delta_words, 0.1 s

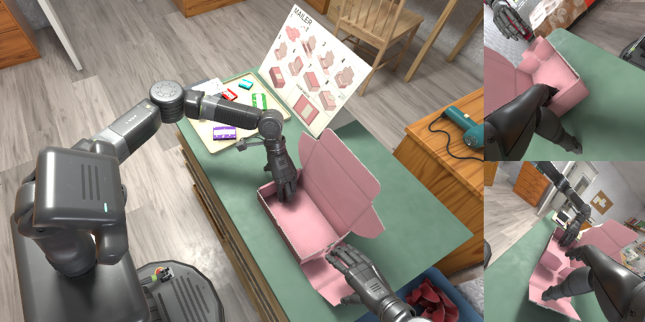R 246 770 157, -13 95 28, -40 -31 86, 91, tips 32 2 126, 21 108 123, 4 109 125, -14 115 119, -31 111 98. L 107 854 473, -4 99 10, -42 -11 90, 96, tips 15 12 123, 21 -106 124, 3 -116 123, -13 -107 121, -27 -101 104. Base. Camera 876, 0 84 55, 100 0 0

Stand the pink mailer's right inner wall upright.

R away 1 tipaway 0 open 5t484486497i500498501m500497500r501492502l502495504 L left 3 down 8 away 4 tipaway 2 tipleft 1 close 5t500500500i500499499m501525505r500500500l500496498 B500500500
